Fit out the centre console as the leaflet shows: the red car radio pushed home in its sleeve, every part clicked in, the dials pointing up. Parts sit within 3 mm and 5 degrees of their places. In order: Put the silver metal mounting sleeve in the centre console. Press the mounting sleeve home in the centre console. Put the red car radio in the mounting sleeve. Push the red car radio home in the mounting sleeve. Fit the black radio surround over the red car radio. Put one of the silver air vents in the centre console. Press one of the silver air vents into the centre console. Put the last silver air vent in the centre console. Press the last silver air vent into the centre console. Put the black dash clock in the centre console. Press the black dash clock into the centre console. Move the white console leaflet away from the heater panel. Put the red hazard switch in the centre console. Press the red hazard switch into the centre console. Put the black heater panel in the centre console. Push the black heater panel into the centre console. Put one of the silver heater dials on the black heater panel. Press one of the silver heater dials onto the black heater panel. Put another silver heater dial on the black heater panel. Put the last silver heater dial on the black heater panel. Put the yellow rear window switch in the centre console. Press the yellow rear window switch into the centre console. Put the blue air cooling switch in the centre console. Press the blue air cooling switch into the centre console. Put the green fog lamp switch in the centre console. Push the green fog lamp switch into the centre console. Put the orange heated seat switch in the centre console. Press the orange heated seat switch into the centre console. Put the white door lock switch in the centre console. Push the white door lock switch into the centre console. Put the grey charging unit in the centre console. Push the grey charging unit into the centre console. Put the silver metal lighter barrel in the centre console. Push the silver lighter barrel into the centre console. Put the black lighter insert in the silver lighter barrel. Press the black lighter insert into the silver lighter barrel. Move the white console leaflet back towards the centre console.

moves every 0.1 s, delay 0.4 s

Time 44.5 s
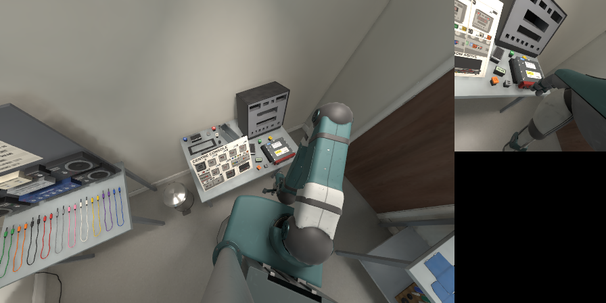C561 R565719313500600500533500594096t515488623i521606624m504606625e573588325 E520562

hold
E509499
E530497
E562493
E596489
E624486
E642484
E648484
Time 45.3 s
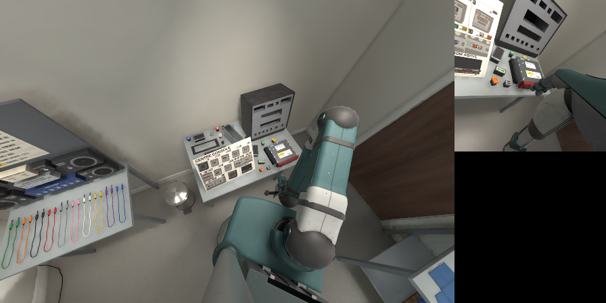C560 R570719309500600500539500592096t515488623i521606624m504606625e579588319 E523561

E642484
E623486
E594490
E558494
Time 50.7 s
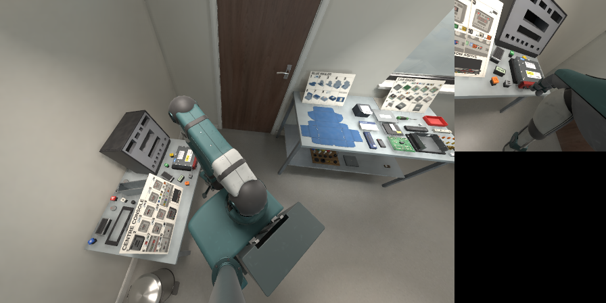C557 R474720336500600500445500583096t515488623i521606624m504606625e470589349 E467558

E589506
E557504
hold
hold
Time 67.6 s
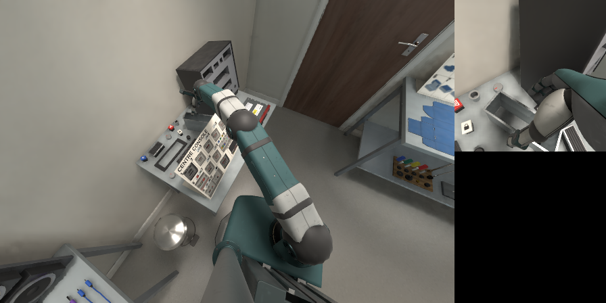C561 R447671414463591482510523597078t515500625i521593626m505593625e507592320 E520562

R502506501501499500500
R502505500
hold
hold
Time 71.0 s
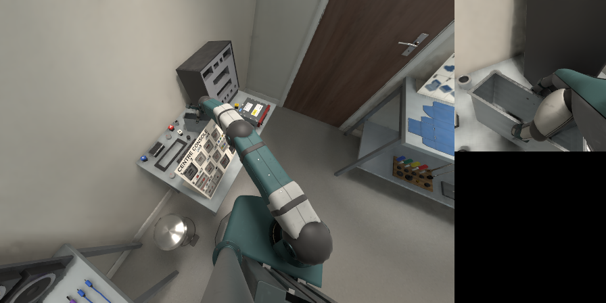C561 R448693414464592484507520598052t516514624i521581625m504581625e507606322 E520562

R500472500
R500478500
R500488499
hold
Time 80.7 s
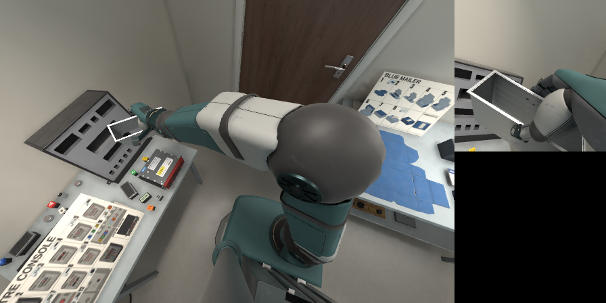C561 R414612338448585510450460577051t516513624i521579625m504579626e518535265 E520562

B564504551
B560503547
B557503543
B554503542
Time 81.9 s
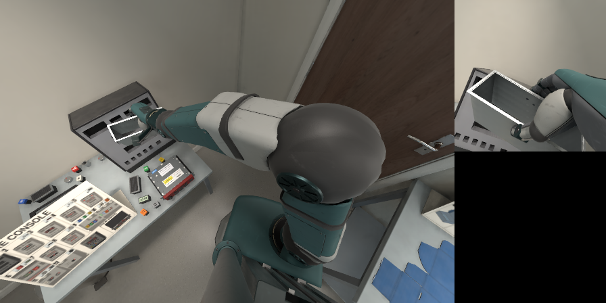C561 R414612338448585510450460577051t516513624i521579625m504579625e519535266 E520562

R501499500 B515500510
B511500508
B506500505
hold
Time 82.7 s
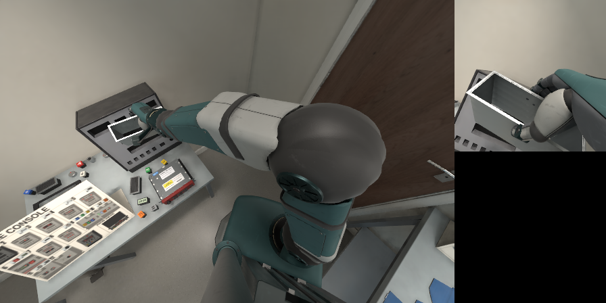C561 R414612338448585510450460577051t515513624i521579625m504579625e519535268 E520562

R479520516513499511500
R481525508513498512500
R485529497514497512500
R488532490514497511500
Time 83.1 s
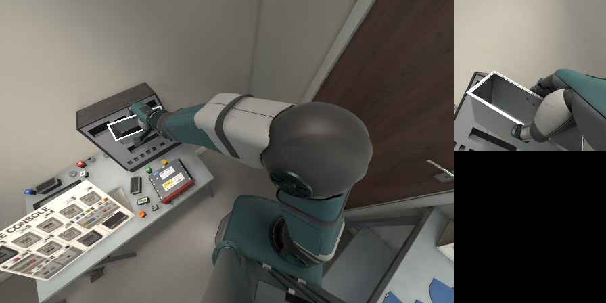C561 R411613341444581514452453574051t515513624i521579625m504579625e517536269 E520562

R492534486514497510500
R495534484514497509500
R499531486515498508500
R500529489516499507500
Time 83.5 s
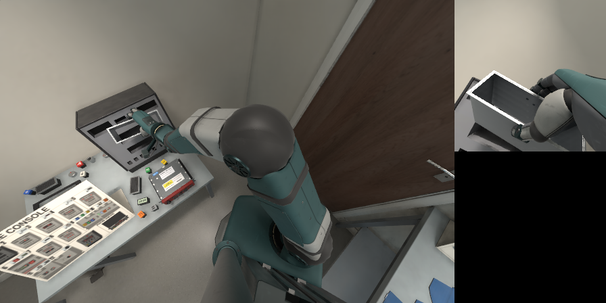C561 R404624343431567527458433561051t515513624i522579626m504579625e505544277 E520562

R497529494516500507500
R495530498515501507500
R493527501513501506500
R493522502509501505500
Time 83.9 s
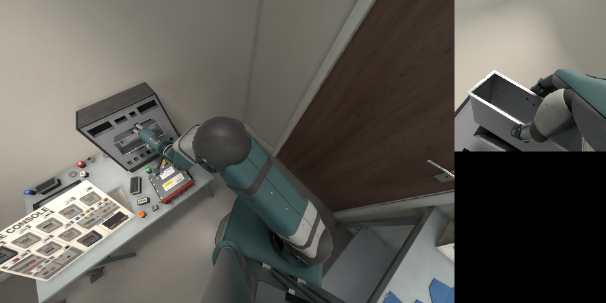C561 R402637338422551537466417544051t515513624i522579626m504579625e493557283 E520562

R493516504506501503500
R493512505503501502500
R494508506
R496504506
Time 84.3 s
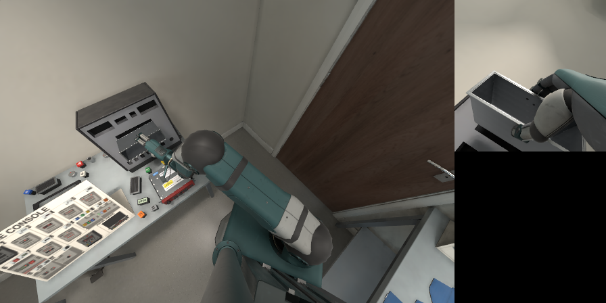C561 R399648338419536546474407526051t515513624i522579626m504579625e483574289 E520562

R497501505
R497500504
hold
hold
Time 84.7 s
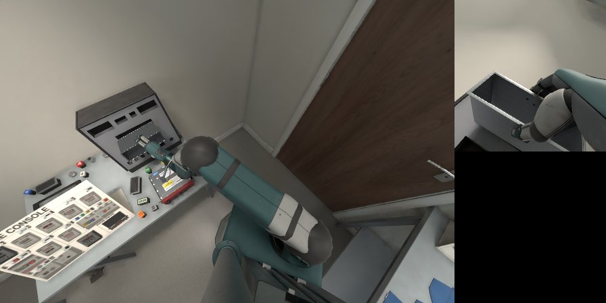C561 R396653340418532548476406523051t515513624i522579626m504579625e480583291 E520562

hold
hold
hold
R501500500
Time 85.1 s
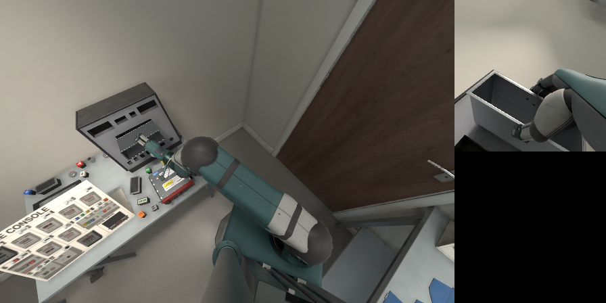C561 R395653342419532548476406523051t515513624i522579626m504579625e480584291 E520562

hold
R501499501
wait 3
R499498501499500500500
R498495502497500499500
R498494503495499498500
R498494503495500497500
R497495503496500498500
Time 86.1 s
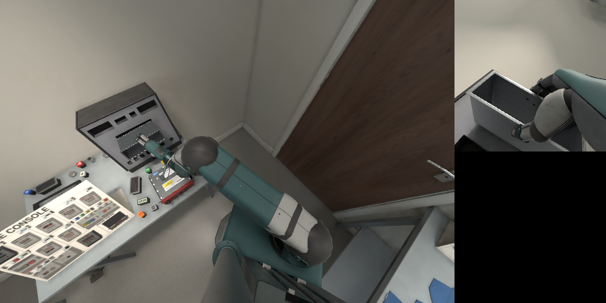C561 R396653342419532548476406523051t515513624i522579626m504579625e480584291 E520562

R497497503497500499500
R497498503
R498499503
R498500503
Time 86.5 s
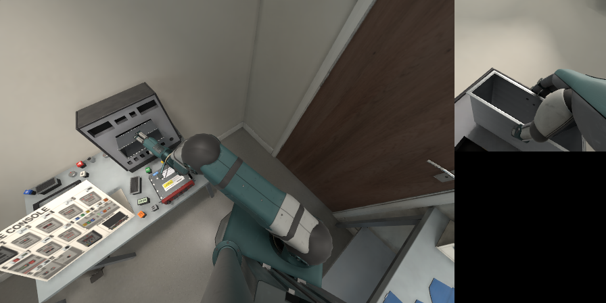C561 R394652343420538546473408529051t515513624i522579626m504579625e481581291 E520562

R498500503
R500500503501501500500
R501499502502501500500
R501499501502501501500
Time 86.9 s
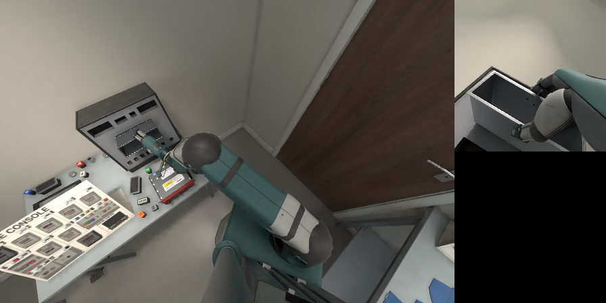C561 R393651345420540545472409531051t515513624i522579626m504579625e481580291 E520562

R501500500502500502500
R501502500502500502500
R501503500503500502500
R500503500503500502500
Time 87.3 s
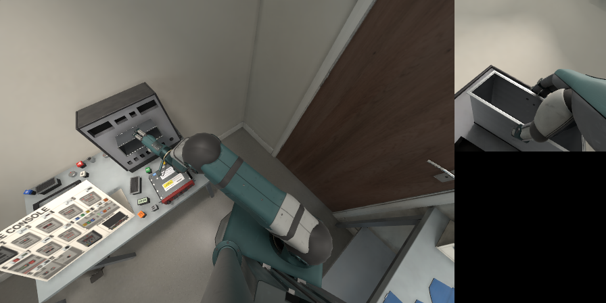C561 R393651346420539546473409530051t515513624i522579626m504579625e481581291 E520562

R500502500503500503500
R500503499503500502500
R500503500503500502500
R499503501503500502500
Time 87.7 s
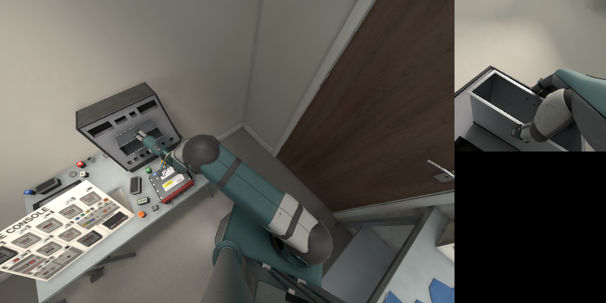C561 R393652346419535547475407527051t515513624i522579626m504579625e481583292 E520562

R498504502502500502500
R497503502502500502500
R497503502
R498502501
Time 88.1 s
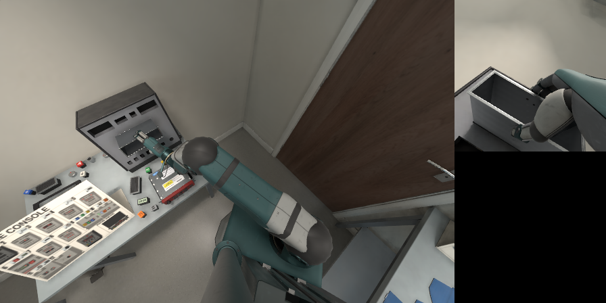C561 R393654346418531549478405524051t515513624i522579626m504579625e479586293 E520562

hold
hold
R499500502
R496500504
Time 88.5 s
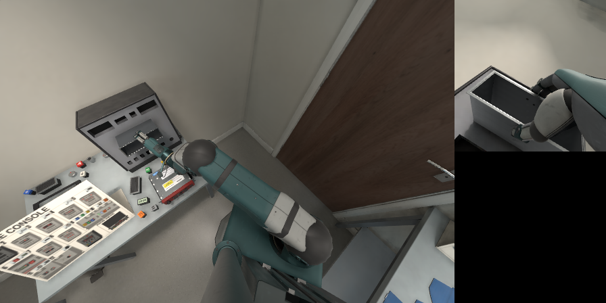C561 R391655347418529550480404522051t515513624i522579626m504579625e479590293 E520562

R495501505
R495501505
R495502507500501500500
R493502509
R491503511
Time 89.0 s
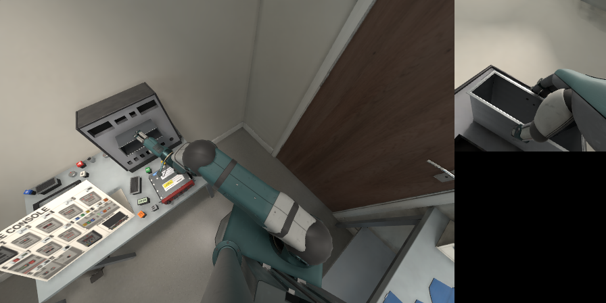C561 R390655348418529550480404522051t515513624i522579626m504579625e478591294 E520562

R491504512500501499500
R491503512
R491503512
R492503512501501500500t502529494i498482496m501487496
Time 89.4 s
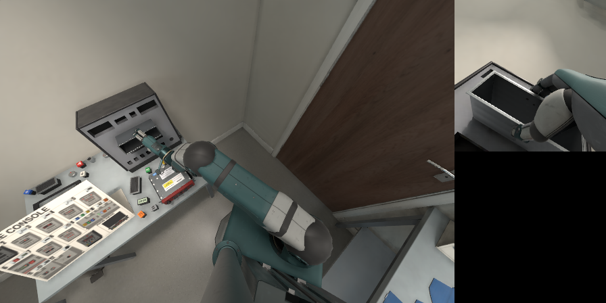C561 R388656351418529550480405522051t515513624i522579626m504579625e478594294 E520562

R493503510
R494502508
R495502507
hold
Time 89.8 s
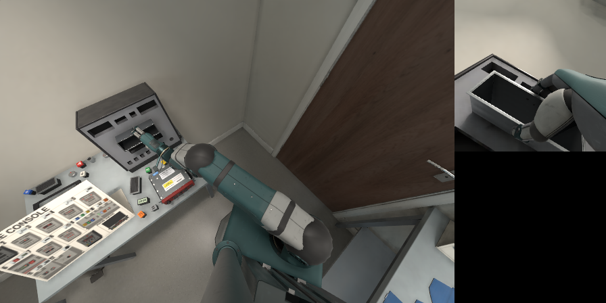C561 R383658356419529551479405522051t515513624i522579626m504579625e478600296 E520562

R500500502
hold
hold
hold
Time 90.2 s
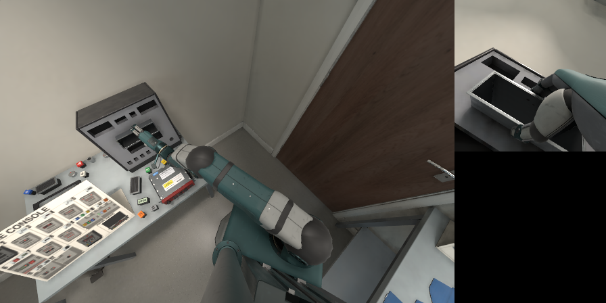C561 R380659360420529552479405522051t515512624i520578625m504579625e477604296 E520562

hold
hold
R501500501
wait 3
Rt500515498i500491499m500494499
Rt501500500i500499500m500499500
Rt500498500i500502500m500502500
Rt500497500i500504500m500504500
Rt500492500i500511500m500511500
R501500500500500500500t500488500i500513500m500513500
Rt500492500i501510500
Ri501504500m500504500
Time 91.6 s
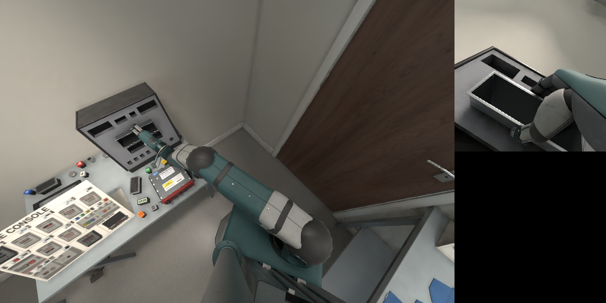C561 R380660361420529552480405522055t515510624i520580625m504580625e477605297 E520562

hold
Rt500501500
R502498497
R506497492
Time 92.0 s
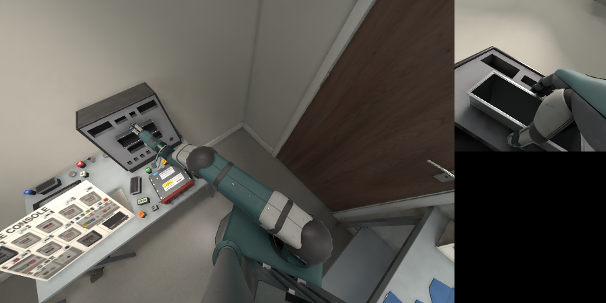C561 R380660361420529552480405522078t515500624i520592625m504592625e478605297 E520562

R510495488500499500500
R511494486
R510495486
R510495487500499500500
R508496490
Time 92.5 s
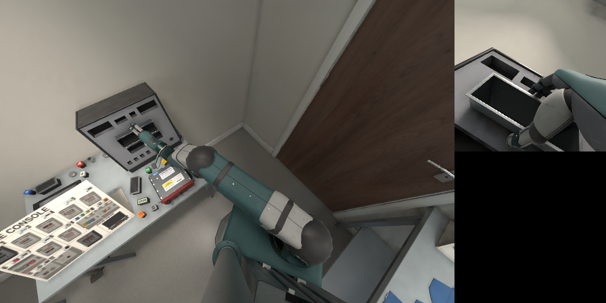C561 R381659359420529552479405522078t515500624i521593625m504593625e478603296 E520562

hold
hold
hold
R500500499
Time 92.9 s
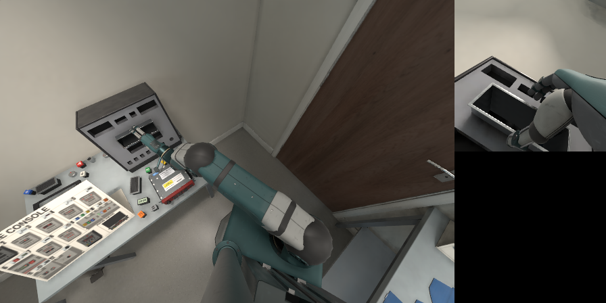C561 R386657354419529551479405522078t515500624i521593625m504593625e478596295 E520562

Rt500506500i500494500m500494500
R500500501t500512500i500488500m500488500
R500501503t500512500i500488500m500488500
Rt500511500i500489500m500489500
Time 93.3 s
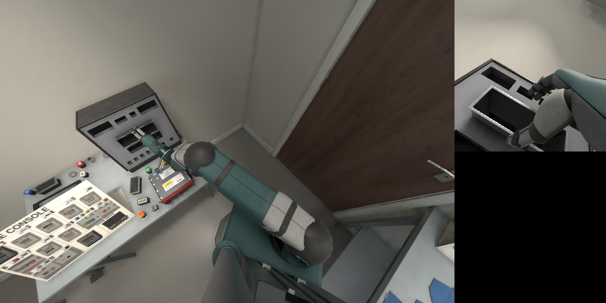C561 R387657352419529551479405522078t515500624i521593625m504593625e478595295 E520562

R501501503t500503500i500498500m500499500
R499502504500500500500t500512499i500493499m500496499
R497502506t500503500i500498500m500498500
R496502507500500500500t500508499i500492499m500495500
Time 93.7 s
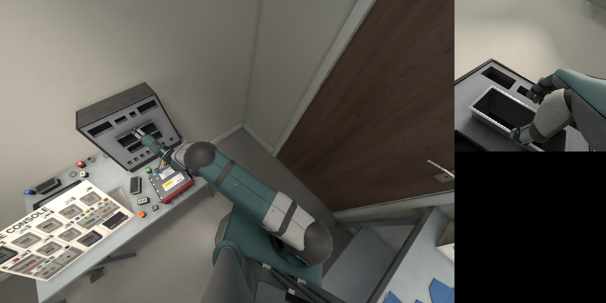C561 R387657353419529551479405522058t515510624i521583625m504583625e478595295 E520562

R495502507t500497500i500501500m500499500
R495502507500500500500
R495502507
R496502507500500500500
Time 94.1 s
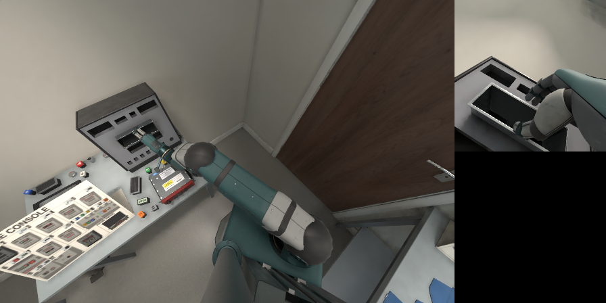C561 R386657354419529551479405522042t515520624i521576625m504578625e478597295 E520562

R496502506
R495502506500500500500
R495502506
R496502506
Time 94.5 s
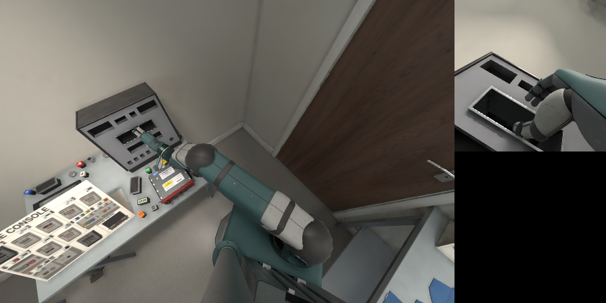C561 R384659357419529552479405522044t515518624i521576625m504576625e478600296 E520562

R497502506500500500500
R497501505
R497502505m500500501
R496502505
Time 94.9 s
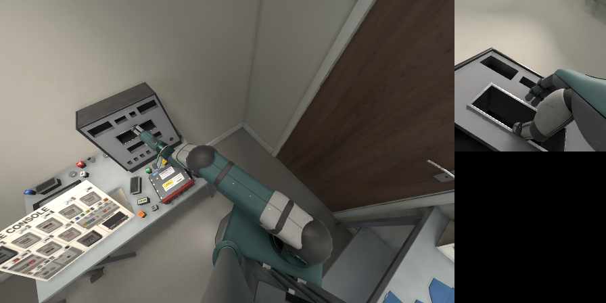C561 R382659360420529552480405522044t515517624i521576625m504576625e478604297 E520562

R496503505m500501502
R496504504499500499500
Rm499503503
Rm499504503
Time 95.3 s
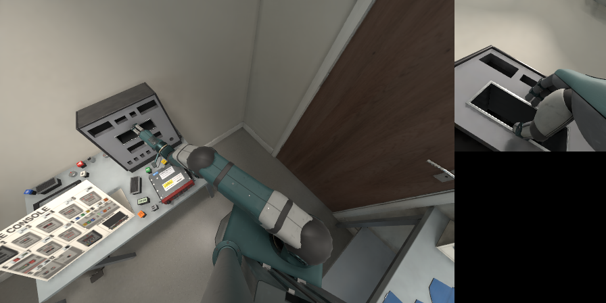C561 R380660362420528552480404522044t515517624i521576625m504575624e477606297 E520562

R496504504m498504504
Rm498505504
R495504505
R494505506m498506504
Rm498507504
Rm498508504
Rm498509504
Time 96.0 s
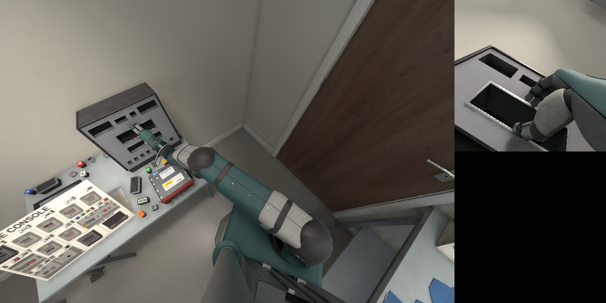C561 R380659363420528553481404521043t515517624i521576625m505574624e477607298 E520562

hold
R495505506t500494500i500506500m497517504
R499503501t500490500i500510500m497523503
R503500495m496525503
R506492492500499501500m497523501
R509485488503500503500m500505499
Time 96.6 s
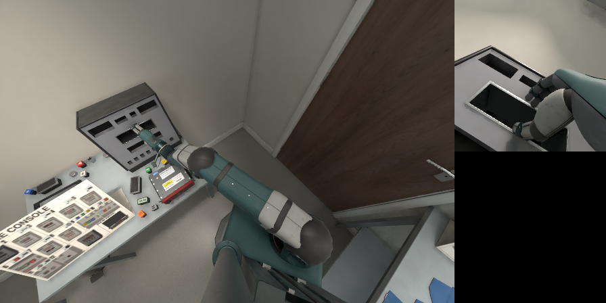C560 R380659363420527553481404521043t515517624i521576625m505574624e477607298 E520562

R511478488507500506500m502491498
R513472492510501509500m503488499
R517467497512503512500m502491499
R523466501514504514500
